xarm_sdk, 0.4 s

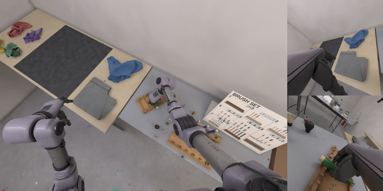R 486 -164 812, 3 1 -100, -30 95 0, 15, tips 15 33 123, 22 63 125, 5 61 125, -11 40 63, -27 38 57. L 440 311 1122, 0 0 -100, -100 0 0, 96, tips 15 12 123, 26 -105 124, 5 -106 125, -16 -106 122, -40 -102 103. Base. Head -14 68. Camera 216 -13 1685, 37 -9 -93, -23 -97 0
right.set_servo_cartesian([486.3, -164.0, 811.5, 179.9, 1.5, -162.7])
right.set_gripper_position(129)
right.move_thumb(14.9, 32.7, 123.3)
right.move_index(21.9, 63.1, 124.7)
right.move_middle(5.0, 61.5, 124.6)
right.move_ring(-11.4, 40.3, 62.8)
right.move_little(-27.2, 37.9, 56.5)
left.set_servo_cartesian([439.8, 311.2, 1121.6, -180.0, 0.0, -90.0])
left.set_gripper_position(850)
left.move_thumb(15.0, 12.0, 123.1)
left.move_index(25.9, -105.4, 124.4)
left.move_middle(5.0, -106.2, 125.3)
left.move_ring(-16.1, -106.3, 121.7)
left.move_little(-39.7, -102.0, 103.2)
base.move(0.0, 0.0, 0.0)
head.move(-13.5, 67.7)

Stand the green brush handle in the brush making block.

right.set_servo_cartesian([486.3, -164.1, 815.6, 179.9, 1.6, -162.7])
right.set_gripper_position(0)
right.move_thumb(17.8, 56.5, 114.0)
right.move_index(20.9, 49.5, 120.2)
right.move_middle(5.0, 47.9, 118.8)
right.move_ring(-11.4, 40.3, 58.8)
right.move_little(-27.2, 38.4, 53.4)
left.set_servo_cartesian([439.9, 311.1, 1121.7, -180.0, 0.0, -90.0])
base.move(0.1, 0.1, 0.0)
